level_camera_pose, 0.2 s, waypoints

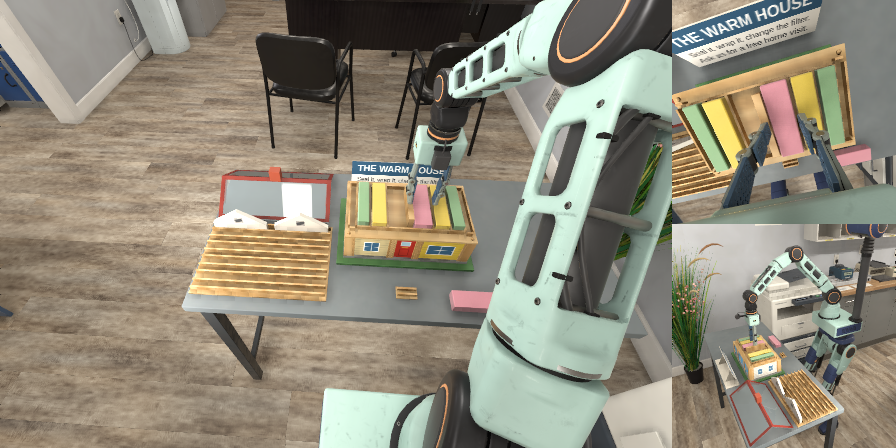R 218 577 555, 0 100 0, 100 0 -7, 50. Base. Camera 729, 0 78 63, 100 0 0
R554644389500600500600500493050 B500500500

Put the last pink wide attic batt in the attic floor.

R556641387499600500600501493050
